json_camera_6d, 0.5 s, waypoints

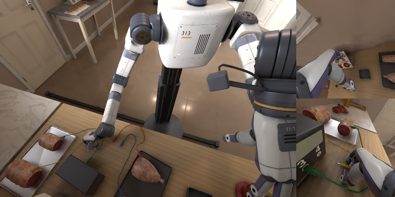R -350 300 835, -15 82 55, -92 -32 24, 12, tips 17 28 106, 17 66 108, 6 44 74, -10 40 66, -21 39 59. L 190 140 284, -1 61 79, -8 -79 61, 96, tips 15 12 123, 21 -106 124, 4 -106 125, -13 -107 122, -28 -104 102. Base. Camera 848, 1 -61 -79
{"right": {"position": [-0.350, 0.300, 0.835], "rotation": [-0.370, 0.471, -0.801, -0.918, -0.320, 0.236], "gripper": 0.012, "thumb": [0.017, 0.028, 0.106], "index": [0.017, 0.066, 0.108], "middle": [0.006, 0.044, 0.074], "ring": [-0.010, 0.040, 0.066], "little": [-0.021, 0.039, 0.059]}, "left": {"position": [0.190, 0.140, 0.284], "rotation": [-0.997, 0.057, -0.060, -0.081, -0.792, 0.605], "gripper": 0.096, "thumb": [0.015, 0.012, 0.123], "index": [0.021, -0.106, 0.124], "middle": [0.004, -0.106, 0.125], "ring": [-0.013, -0.107, 0.122], "little": [-0.028, -0.104, 0.102]}, "base": [0.000, 0.000, 0.000]}

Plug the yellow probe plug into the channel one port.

{"right": {"position": [-0.350, 0.301, 0.838], "rotation": [-0.370, 0.470, -0.801, -0.917, -0.321, 0.235], "gripper": 0.005, "thumb": [0.018, 0.033, 0.106], "index": [0.018, 0.061, 0.108], "middle": [0.006, 0.044, 0.074], "ring": [-0.010, 0.041, 0.066], "little": [-0.021, 0.039, 0.059]}, "left": {"position": [0.191, 0.140, 0.284], "rotation": [-0.997, 0.056, -0.060, -0.081, -0.792, 0.605], "gripper": 0.096, "thumb": [0.015, 0.012, 0.123], "index": [0.021, -0.106, 0.124], "middle": [0.004, -0.106, 0.125], "ring": [-0.013, -0.107, 0.122], "little": [-0.028, -0.104, 0.102]}, "base": [0.000, 0.000, 0.000]}
